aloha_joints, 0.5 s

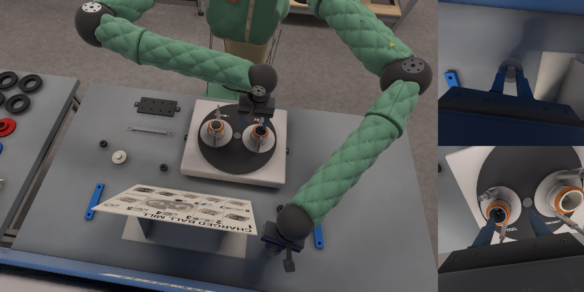R joints 99 13 -95 104 -87 84 -97, 656 183 162, 6 3 -100, 15 -99 -2, 69. L joints 97 38 -109 70 94 -68 30, 1009 346 65, 18 0 -98, -2 -100 0, 23. Torso joints 588. Base. Camera 1129 196 903, -43 -12 -89, -28 96 0
[1.692, 0.672, -1.904, 1.220, 1.645, -1.195, 0.523, 0.21, 1.720, 0.222, -1.651, 1.821, -1.516, 1.461, -1.695, 0.63, 0.588, 0.000, 0.000, 0.000]

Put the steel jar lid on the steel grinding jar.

[1.815, 0.869, -1.939, 1.551, 1.606, -1.250, 0.687, 0.00, 1.732, 0.436, -1.672, 1.942, -1.502, 1.461, -1.790, 0.63, 0.587, 0.000, 0.000, 0.000]
